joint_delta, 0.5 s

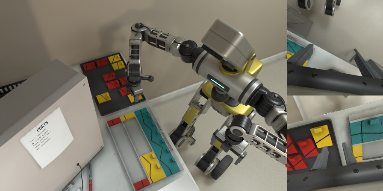R joints 67 81 -68 128 86 -92 66, 326 -325 71, 1 -2 -100, 33 94 -2, 38. L joints 102 60 -76 130 -70 104 -107, 309 209 197, 0 0 -100, 0 100 0, 110. Torso joints 296. Base. Camera 872 309 1176, -42 -44 -80, -72 69 1

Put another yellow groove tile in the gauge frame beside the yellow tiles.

R459736483477545600261500 B500500500
